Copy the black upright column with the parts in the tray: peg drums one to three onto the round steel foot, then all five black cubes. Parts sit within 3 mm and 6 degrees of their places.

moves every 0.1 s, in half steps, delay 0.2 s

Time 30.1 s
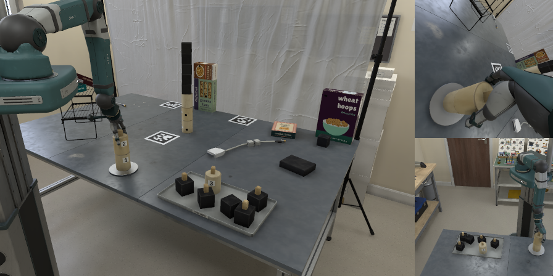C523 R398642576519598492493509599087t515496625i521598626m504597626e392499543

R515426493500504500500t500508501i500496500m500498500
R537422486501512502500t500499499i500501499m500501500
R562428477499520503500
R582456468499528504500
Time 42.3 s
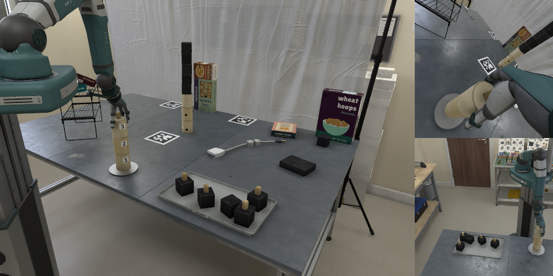C523 R398622576496600491524510597088t515494624i521597626m504598626e393480535

hold
R500496500t500502500
R503478501t500504501i500498501m500499500
R506456500500502500500t500514502i499492501m500496500
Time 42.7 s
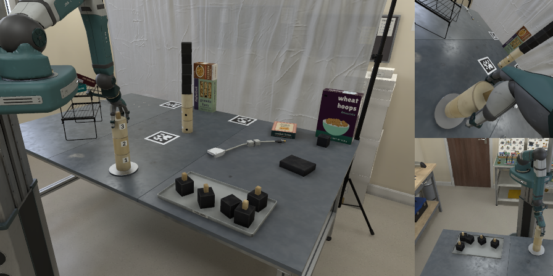C523 R398621576496600491524510597087t515496624i521598626m504598626e393480535

R517438494500504500500t500505501i500498501m500499500
R531432485500508500500t500513501i500493501m500496500
R560456472498516501500t501521499i500488501m500493500
R584490460498522501500t501521498i499486500
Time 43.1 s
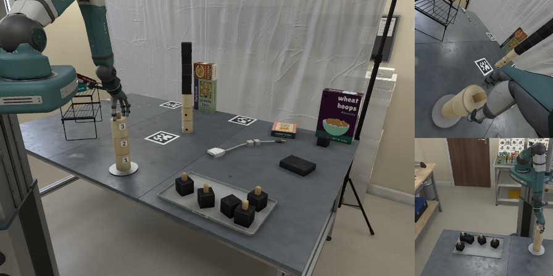C523 R400613576496600491526509596074t515505626i521593627m504595626e393472531

R592522455498522501500t500485498i500507498m500503500
R592542453497522499500t499477499
R590552453496522499500
R588554454496522501500
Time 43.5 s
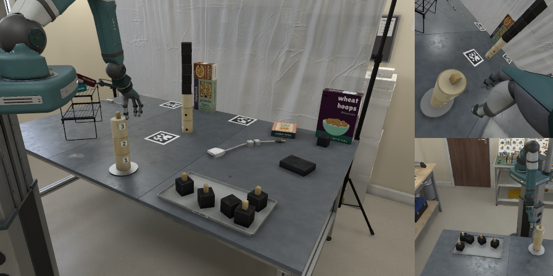C523 R417611567495599491541511591062t516513625i521588627m504592626e402469525

R587554450498522501500
R586554448497522499500
R585554446497522499500
R584556443496522499500
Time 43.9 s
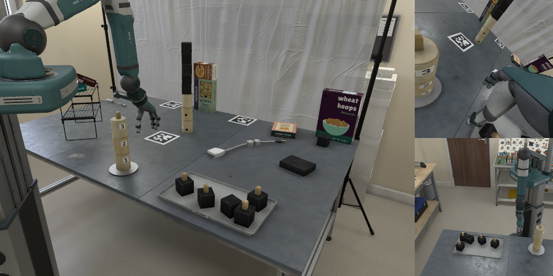C523 R435622557492599489556513582081t515499624i521595626m504595626e416478525

R584556443496520499500
R583556445498520501500
R582556443498522501500
R580554442498520501500
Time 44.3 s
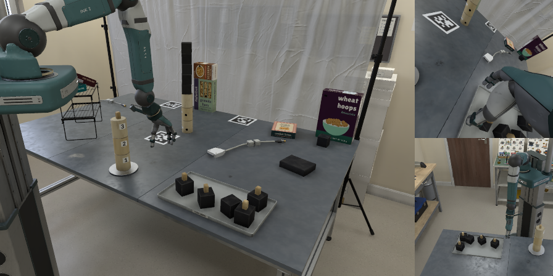C523 R453635546490599488568516572082t515499624i521595626m504595626e430490520

R571548447497518499500
R561542455499514498500
R549534463499512498500
R541528470500510500500
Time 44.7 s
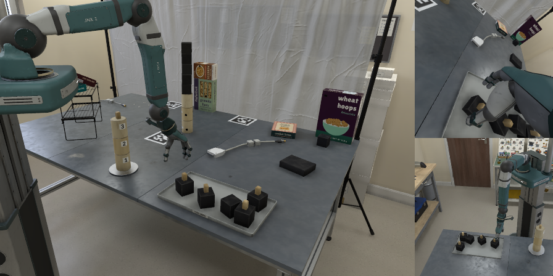C523 R469646535487598488578517561082t515499624i521595626m504595626e442501512

R530524477500508500500
R522520482500506500500
R513512487
hold
